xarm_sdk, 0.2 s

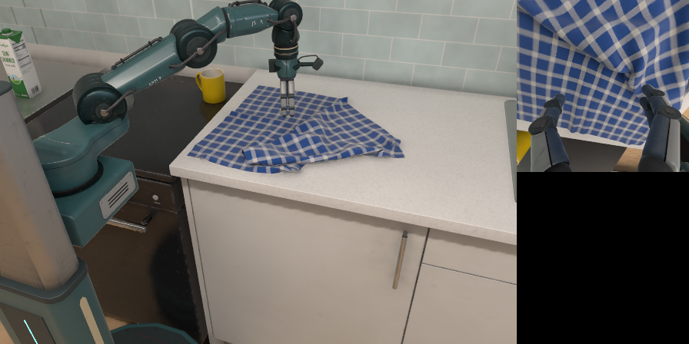R 522 -332 150, 0 -3 -100, -95 -30 1, 100, tips 0 -58 122, 10 57 123, -10 56 123. Camera -503 -665 699, 75 31 -58, 36 -93 -4
arm.set_servo_cartesian([522.3, -332.1, 149.8, 179.5, -1.7, -72.2])
arm.set_gripper_position(802)
arm.move_thumb(0.0, -57.9, 122.1)
arm.move_index(9.7, 56.6, 122.9)
arm.move_middle(-9.7, 56.3, 122.9)

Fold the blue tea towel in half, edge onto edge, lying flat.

arm.set_servo_cartesian([467.2, -335.2, 154.2, 179.3, -0.1, -78.7])
arm.move_thumb(0.0, -57.6, 122.2)
arm.move_index(9.7, 56.3, 123.2)
arm.move_middle(-9.7, 56.0, 122.8)
